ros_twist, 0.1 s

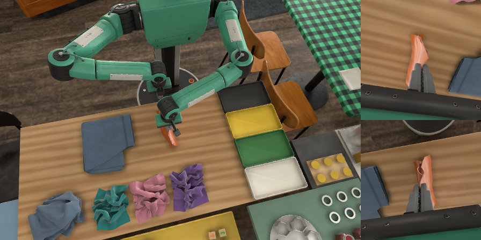R 418 -151 208, 0 1 -100, 0 100 1, 2. L 597 -148 210, 0 0 -100, 0 -100 0, 2. Base. Camera 1035 -239 1293, -39 13 -91, 25 97 3

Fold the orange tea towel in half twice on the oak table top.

right_twist: {linear: {x: -0.008, y: -0.098, z: 0.025}, angular: {x: 0.00, y: 0.00, z: 0.00}}
right_gripper: {position: 0.003}
left_twist: {linear: {x: -0.004, y: -0.093, z: 0.015}, angular: {x: 0.00, y: 0.00, z: 0.00}}
left_gripper: {position: 0.003}
cmd_vel: {linear: {x: 0.000, y: 0.000}, angular: {z: 0.00}}
